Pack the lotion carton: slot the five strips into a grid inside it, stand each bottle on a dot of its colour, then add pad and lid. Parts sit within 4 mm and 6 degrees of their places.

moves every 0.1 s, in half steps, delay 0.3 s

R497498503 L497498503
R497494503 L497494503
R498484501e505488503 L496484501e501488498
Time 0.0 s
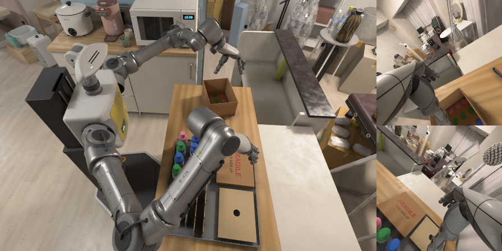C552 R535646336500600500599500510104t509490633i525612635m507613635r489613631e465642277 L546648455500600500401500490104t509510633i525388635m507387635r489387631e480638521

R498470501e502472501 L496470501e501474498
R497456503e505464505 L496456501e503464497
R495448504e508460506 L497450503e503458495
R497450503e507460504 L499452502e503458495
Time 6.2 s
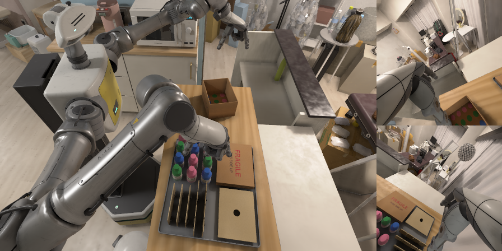C552 R512614321500600500599500490072t509490633i517608636m506547581r489543572e428594266 L546616455500600500401500490073t509510633i517388634m506453581r489457572e480606521

B474498450
B469498440
B467497434
B466497432
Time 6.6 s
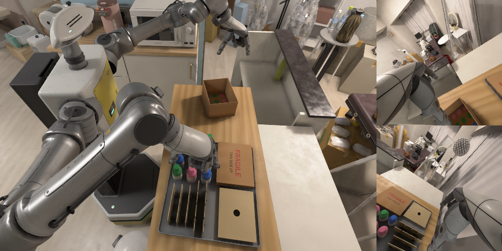C552 R499614311500600500598500482072t509490633i517608636m506547581r489543572e415594263 L545616441499600500400499498073t509510633i517388634m506453581r489457572e482606515

B468498436
B472498444
B478498456
B485499471
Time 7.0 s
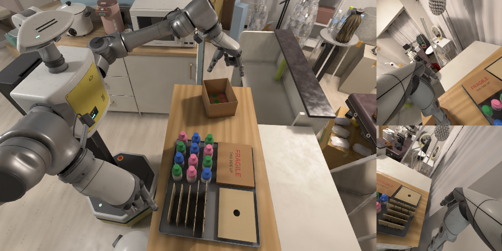C552 R461614287500600500593500463072t509490633i517608636m506547581r489543572e372594258 L532615406500600500402500518073t509510633i517388634m506453581r489457572e487606491

B494500488
hold
hold
hold
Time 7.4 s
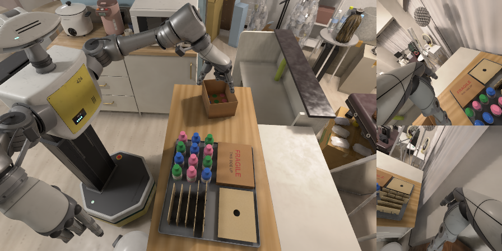C552 R438614278501600500588499452072t509490633i517608636m506547581r489543572e342594259 L521615388500600500404500529073t509510633i517388634m506453581r489457572e487606476

hold
hold
hold
hold
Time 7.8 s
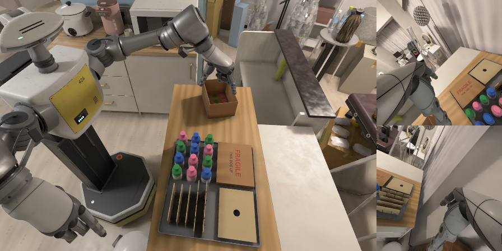C552 R440614278500600500588500452072t509490633i517608636m506547581r489543572e341594259 L523616388499600500404499529073t509510633i517388634m506453581r489457572e487606475

hold
hold
hold
hold
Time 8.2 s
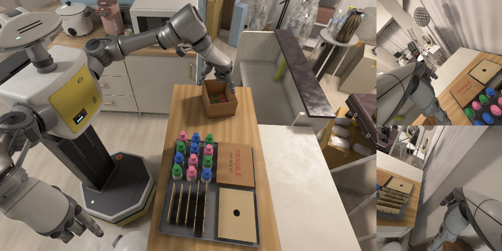C552 R439614278500600500588500452072t509490633i517608636m506547581r489543572e341594259 L522616388500600500404500529073t509510633i517388634m506453581r489457572e487606475

hold
hold
hold
hold
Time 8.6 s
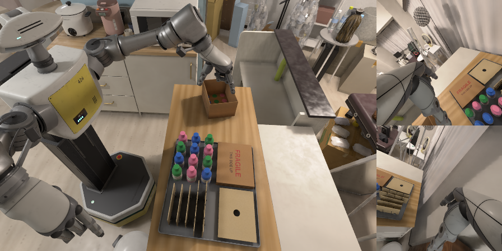C552 R439614278500600500588500452072t509490633i517608636m506547581r489543572e341594259 L522615388500600500404500529073t509510633i517388634m506453581r489457572e487606475

hold
hold
hold
hold
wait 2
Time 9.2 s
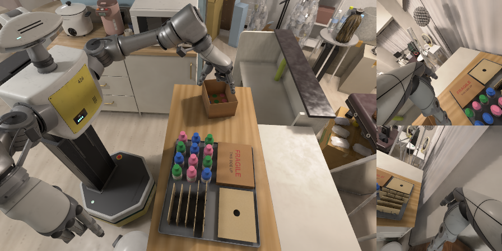C552 R439614278500600500588500452072t509490633i517608636m506547581r489543572e341594259 L522616388500600500404500529073t509510633i517388634m506453581r489457572e487606475

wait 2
L501498502501502498500
L507496496502506491500
L516492489504508484500
L523488485508512477500e499490490
L529486479512518468500e499488490
L534480474516524460500e499488490
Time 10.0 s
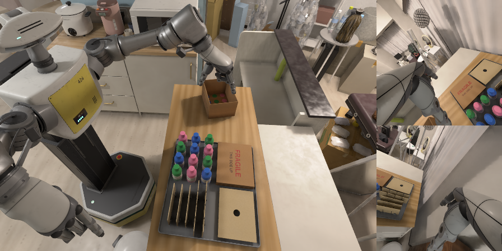C552 R439614278500600500588500452072t509490633i517608636m506547581r489543572e341594259 L523615388503600501405502531073t509510633i517388634m506453581r489457572e487606475

L535476469522528452500e499486488
L536468465528532444500e498484486
L533462457536538438500e498484484
L527456451545542431500e497482482
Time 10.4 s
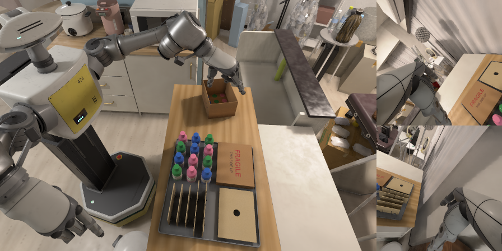C552 R439614278500600500588500452072t509490633i517608636m506547581r489543572e341594259 L531612383525596508412519544073t509510633i517388634m506453581r489457572e487603472

L517454443553544424500e497480482
L502454435563548415500e495478483
L483460426574550410500e494478481
L464472419583550405500e493474481
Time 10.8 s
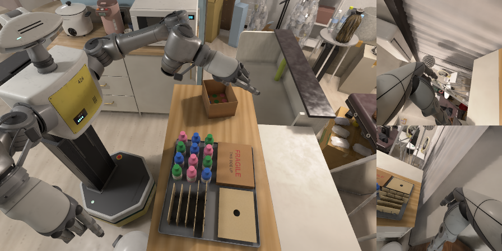C552 R439614278500600500588500452072t509490633i517608636m506547581r489543572e341594259 L540603373568571518442537573073t509510633i517388634m506453581r489457572e486598469

L446492413592550399500e493474481
L432516415601550394500e492474486
L435534433609548388500
L449550459616548383500
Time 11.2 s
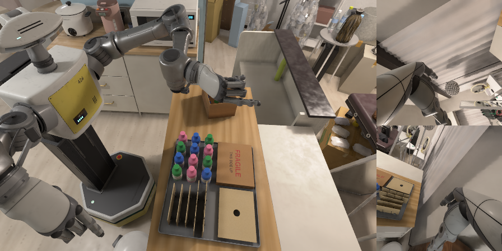C552 R439614278500600500588500452072t509490633i517608636m506547581r489543572e341594259 L539592356600504508492509599073t509510633i517388634m506453581r489457572e484592465

L448570463615550386500e488476510
L426586438606556397500e493486477
L407602416598560407500
L408618420594560413500
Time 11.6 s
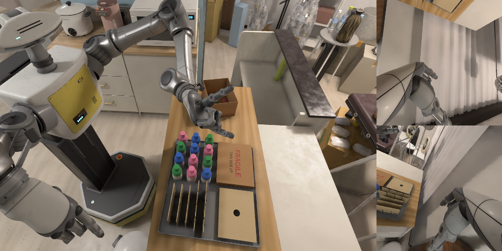C552 R439614278500600500588500452072t509490633i517608636m506547581r489543572e341593259 L524596338566444450500433574074t509510633i517388634m506453581r489457572e481585465

L426626446591558418500
L455626480590554420500
L481616507586550423500e491500432
L505604524583544428500e489502432
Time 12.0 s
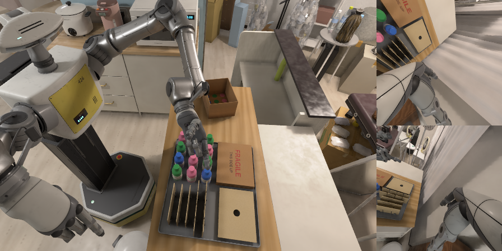C552 R439614278500600500588500452072t509490633i517608636m506547581r489543572e341594259 L503620321497478402457412521074t509510633i517388634m506453581r489457572e479581455

L524586533579536436500e487502433
L536564540575530441500e484500436
L544544544570526447500e483500440
L546526545563520453500e485502446
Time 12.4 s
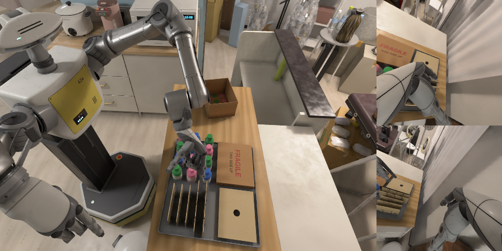C552 R439614278500600500588500452072t509490633i517608636m506547581r489543572e341594259 L497647320469543415419441499074t509510633i517388634m506453581r489457572e477580441

L544512544557514459500e484502452
L540502538549510467500e485504456
L534496532540506474500e487506462
L524492524529504479500e489504470
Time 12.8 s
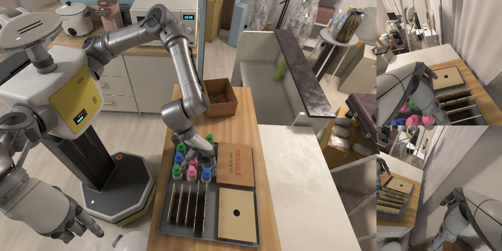C552 R439614278500600500588500452072t509490633i517608636m506547581r489543572e341594259 L508662331487592463401486500074t509510633i517388634m506453581r489457572e474580430

L515492516521502486500e493506477
L508494512512500490500e496506485
hold
L497498503502500499500
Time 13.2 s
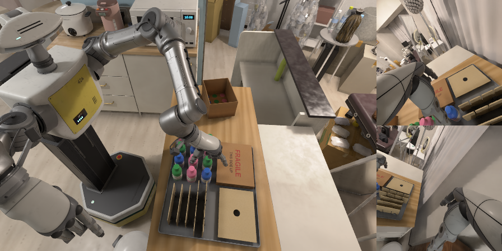C552 R439614278500600500588500452072t509490633i517608636m506547581r489543572e341594259 L517663339505600491400505505074t509510633i517388634m506453581r489457572e471579423

hold
L499498502
hold
hold
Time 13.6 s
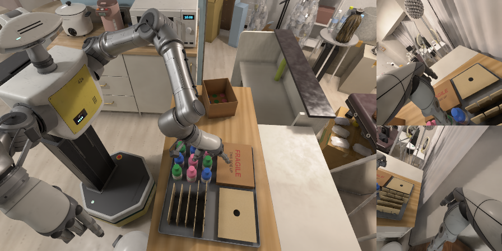C552 R439614278500600500588500452072t509490633i517608636m506547581r489543572e341594259 L519662341510599500401510507074t509510633i517388634m506453581r489457572e470580422

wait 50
L496508495t501495501i500508502
L495522483t501492501i499511502
L494544466500502500500t502489501i500513501
L493562452499504498500t502490500i500511500
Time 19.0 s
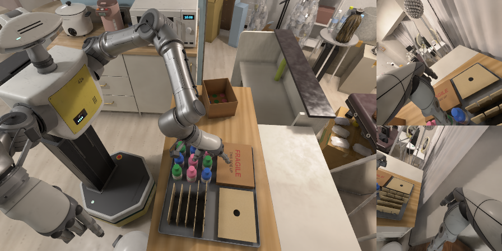C552 R439614278500600500588500452072t509490633i517608636m506547581r489543572e341594259 L519662340510599500401510506074t509510633i517388634m506453581r489457572e470580422

L491574440498504499500t502491500i500509500
L490580436498504499500t502491500i500509500
L489578441498504499500t502490500i500510500
L491570446498504499500t502490500i500510500
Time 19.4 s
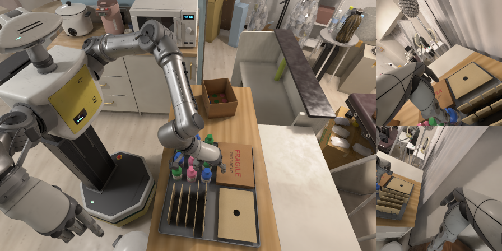C552 R439614278500600500588500452072t509490633i517608636m506547581r489543572e341594259 L518671333510599500401510508055t510499634i517402636m506453581r489457572e470587414

L493550462t502490500i500510500
L494530479499502498500t502491500i500510500
L495512491t502492500i500511500
Lt501493500i500511500
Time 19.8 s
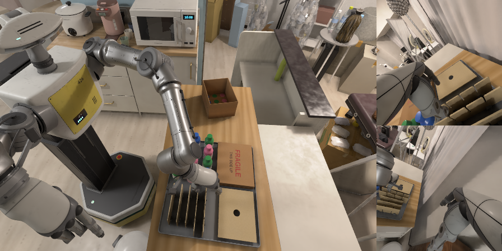C552 R439614278500600500588500452072t509490633i517608636m506547581r489543572e342594259 L516688319510600499401510510037t512487634i516414636m506453581r489457572e468604401

Lt501492500i500511500
Lt502491500i500507499
Lt502490500i500505499
Lt500497499i501507498m500500499
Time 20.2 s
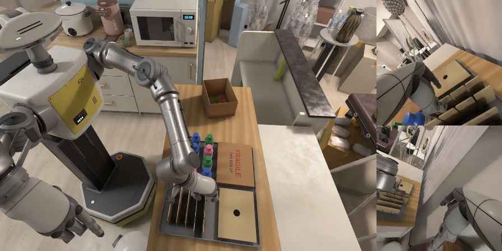C552 R439614278500600500588500452072t509490633i517608636m506547581r489543572e342594259 L516693316510599499401510511023t514478634i517425636m507453581r489457572e466608397

L499496504t501486495i503519494m500500497r500500497
L497494505t500500501i500500501m500500499r500500499
Lt500500501m500500501r500500501
Lt499503502i498489503r500500502
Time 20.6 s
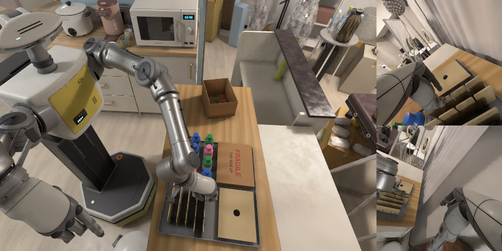C552 R439614278500600500588500452072t509490633i517608636m506547581r489543572e342594259 L516693316510599499401510511007t516467634i517435635m507453580r489457572e466608398

hold
hold
L497504505
L497514505
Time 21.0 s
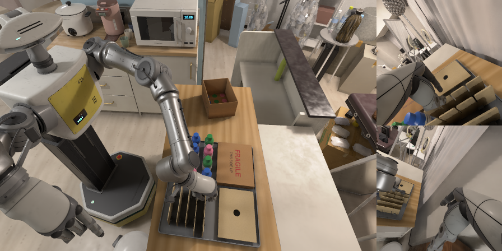C552 R439614278500600500588500452072t509490633i517608636m506547581r489543572e342594259 L515692316510599499401510511004t516465634i517436636m507453580r489457571e466608398

L499524502
L499530502
L499524502
L499516504
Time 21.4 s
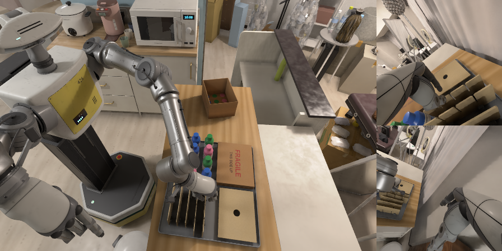C552 R439614278500600500588500452072t509490633i517608636m506547581r489543572e342594259 L515693316510599499401510511004t516465634i517435635m507453580r489457572e466609398

hold
hold
hold
L499498502t500497500i500502500
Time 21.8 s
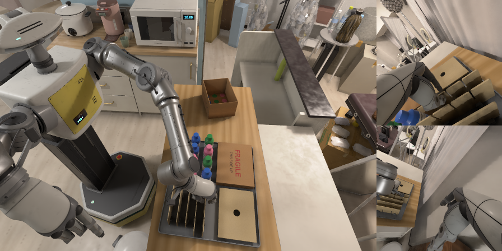C552 R439614278500600500588500452072t509490633i517608636m506547581r489543572e342594259 L516700316510599499401510511004t516465634i517435635m507453581r489457572e466613397

Lt500496500i500504500
hold
Lt501496500i501504500
Li500504500
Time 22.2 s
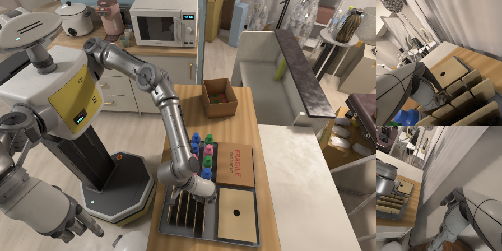C552 R439614278500600500588500452072t509490633i517608636m506547581r489543572e342594259 L516700316510599499401510511004t516464634i517436635m507453580r489457572e466613397

Lt500497500i500504500
Lt500497500i500504500
Lt500500501
Lt500497499i501504498m500500499r500500499
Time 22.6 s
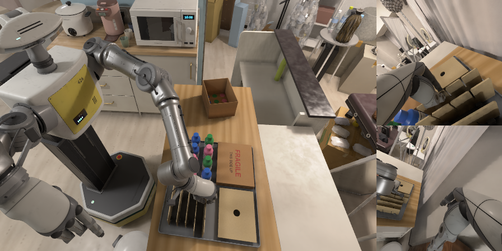C552 R439614278500600500588500452072t509490633i517608636m506547581r489543572e342594259 L516700316510599499401510511000t517459634i518440635m507453580r489457572e466613397

Lt500496498i501504498m500500496r500500497
Lt501493498i501506499
Lm500500497r500500497
Lm500500497r500500497
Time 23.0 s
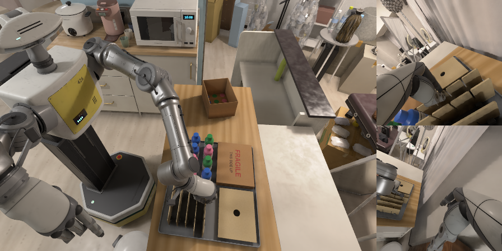C552 R439614278500600500588500452072t509490633i517608636m506547581r489543572e342594259 L516700316510599499401510511000t517459635i518443636m507453580r489457572e466613397

Lm500500497r500500497
Lm500500497r500499497
L497492503
L497478503
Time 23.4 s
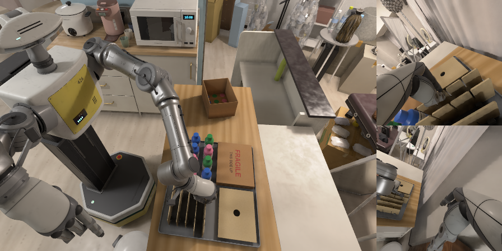C552 R439614278500600500588500452072t509490633i517608636m506547581r489543572e342594259 L516700316510599499401510511000t517458634i518443636m507453575r489457567e466613397

L499454504
L499426504
L497404503500502500500
L497394503
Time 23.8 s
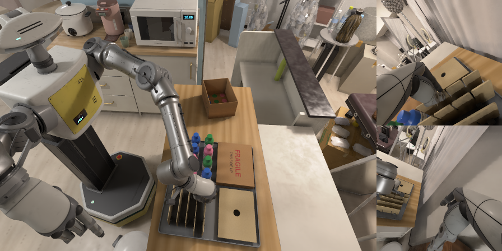C552 R439614278500600500588500452072t509490633i517608636m506547581r489543572e342594259 L515698316510599499401510511000t517458635i518443636m507453573r489456565e466612397

L501400518
L506412544
L514438571
L519470594
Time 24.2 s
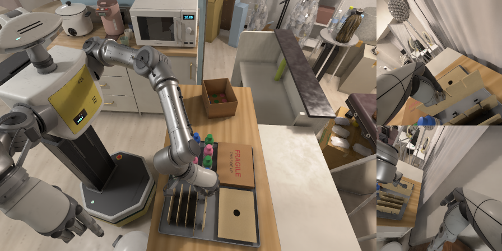C552 R439614278500600500588500452072t509490633i517608636m506547581r489543572e341594259 L516679316511599498401511512000t517458635i518443636m507453573r489456565e466600401

L520492607e527460580
L521500610501498502500e523466581
L519502609
L519502611
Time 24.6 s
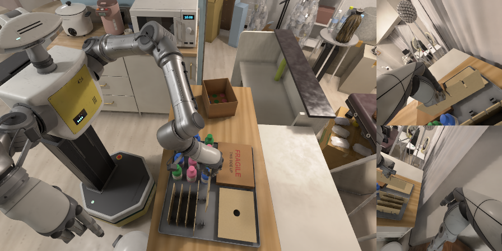C552 R439614278500600500588500452072t509490633i517608636m506547581r489543572e342594259 L519666333511599498401511512000t517458635i518443636m507453573r489456565e470586415

L521500610
L521500610
L519500609
L519502611500498500500e503488582
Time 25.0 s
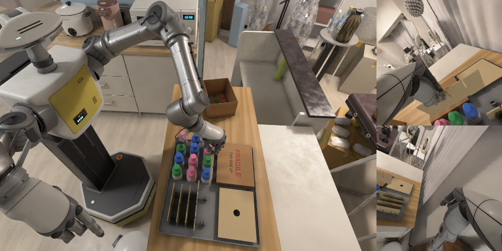C552 R439614278500600500588500452072t509490633i517608636m506547581r489543572e341594259 L524666356511599498401511512000t517458635i518443636m507453573r489456565e475578434

L521502609e498490582
L521500609
L519500609
L519500609
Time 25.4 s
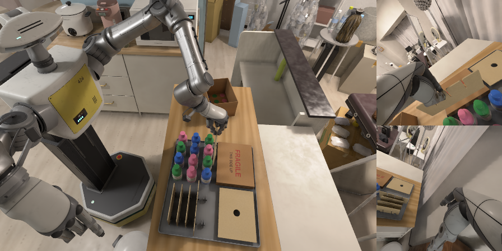C552 R439614278500600500588500452072t509490633i517608636m506547581r489543572e341594259 L528666377511599498401511511000t517458635i518443636m507453573r489456565e476575454

L521500609
L520500607e483506578
L518500607502498501500e478506575
L520498607e476510576
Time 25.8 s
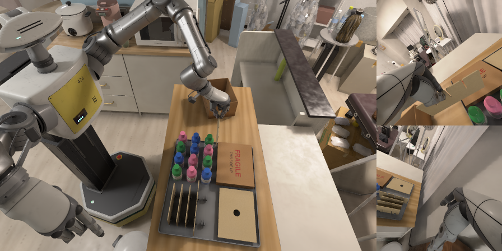C552 R439614278500600500588500452072t509490633i517608636m506547581r489543572e341594259 L534667403511599498401511511000t517458635i518443636m507453573r489456565e475574474

L521500609e474514578
L518500607e474528584
L518502607500498500500e472538585
L521502610e468534576
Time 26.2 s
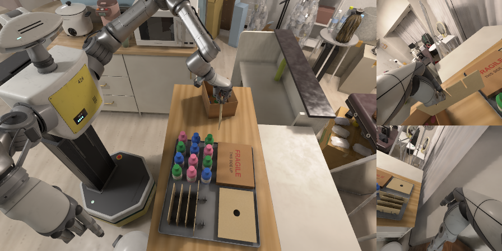C552 R439614278500600500588500452072t509490633i517608636m506547581r489543572e341594259 L539667426510599499401510510000t517458635i518443636m507453573r489456565e470575492

L521500609e465526566
L518500607e465522558
L518498601e468530555
L517500595e471538552
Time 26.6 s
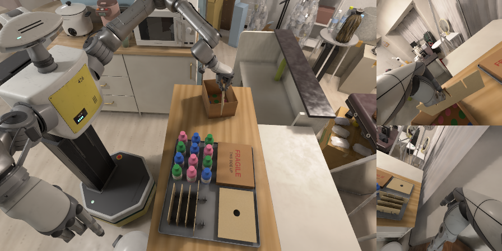C552 R439614279500600500588500452072t509490633i517608636m506547581r489543572e341594259 L544667450510599499401510510000t517458635i518443636m507453573r489456565e463582511

L514500579e477528538
L509498554e485514521
L504498528
L501498510
